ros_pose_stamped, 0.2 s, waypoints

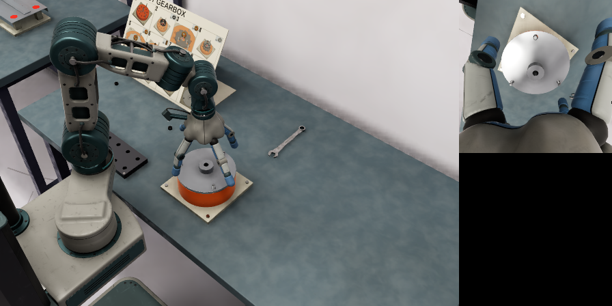R 404 -72 987, 0 0 -100, 97 -25 0, 160, tips 0 -92 157, 122 0 140, 0 92 158, -123 0 139. Base. Camera -242 -740 1966, 52 46 -72, 67 -74 0
pose: {position: {x: 0.4043, y: -0.0715, z: 0.9867}, orientation: {x: 0.791, y: 0.612, z: 0.001, w: 0.002}}
gripper: {position: 0.1604}
thumb: {thumb_x: 0.0000, thumb_y: -0.0923, thumb_z: 0.1575}
index: {index_x: 0.1217, index_y: 0.0000, index_z: 0.1400}
middle: {middle_x: 0.0000, middle_y: 0.0921, middle_z: 0.1577}
ring: {ring_x: -0.1229, ring_y: 0.0000, ring_z: 0.1392}
base: {forward: 0.0000, left: 0.0000, turn_left: 0.000}

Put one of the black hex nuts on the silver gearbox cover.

pose: {position: {x: 0.4094, y: -0.0681, z: 0.9866}, orientation: {x: 0.782, y: 0.623, z: 0.001, w: 0.002}}
gripper: {position: 0.1422}
thumb: {thumb_x: 0.0000, thumb_y: -0.0807, thumb_z: 0.1574}
index: {index_x: 0.1240, index_y: 0.0000, index_z: 0.1381}
middle: {middle_x: 0.0000, middle_y: 0.0803, middle_z: 0.1577}
ring: {ring_x: -0.1239, ring_y: 0.0000, ring_z: 0.1384}
base: {forward: 0.0001, left: 0.0000, turn_left: 0.000}
